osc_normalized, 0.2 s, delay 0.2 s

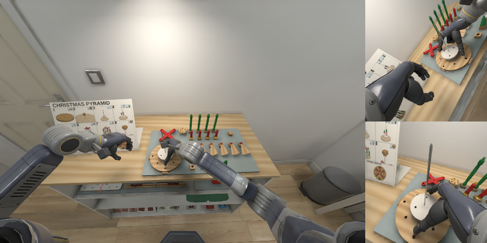R 485 92 61, -2 51 -86, 100 6 2, 96, tips 15 -12 123, 24 104 125, 6 106 126, -10 41 65, -22 39 59. L 425 266 152, 0 0 -100, -90 43 0, 40, tips 15 -19 124, 24 -74 125, 6 -74 125, -10 -40 66, -21 -39 59. Base. Camera 117 2 619, 74 0 -67, 1 -100 0

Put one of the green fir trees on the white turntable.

[-0.002, -0.017, 0.078, 0.000, 0.000, 0.000, -1.00, 0.000, 0.000, 0.000, 0.000, 0.000, 0.000, 0.000, 0.000, 0.000, 0.000, 0.000, 0.000, 0.000, 0.000, 0.000, 0.000, 0.000, 0.000, 0.000, 0.000, 0.000, 0.16, 0.000, 0.000, 0.000, 0.000, 0.000, 0.000, 0.000, 0.000, 0.000, 0.000, 0.000, 0.000, 0.000, 0.000, 0.000, 0.000, 0.000, 0.000]
